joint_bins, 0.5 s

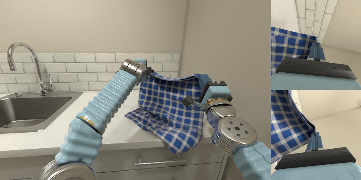R joints -49 71 78 52 8 -21 8, 271 501 1115, 20 87 45, -10 -44 89, 3. L joints 19 -41 -19 85 -61 35 -66, 80 691 1126, 34 94 -8, 3 8 100, 3. Torso joints 251. Camera -21 96 1201, 9 95 -29, 100 -9 0

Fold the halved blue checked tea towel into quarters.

128 129 128 128 128 128 128 0 126 129 126 127 129 130 126 0 128
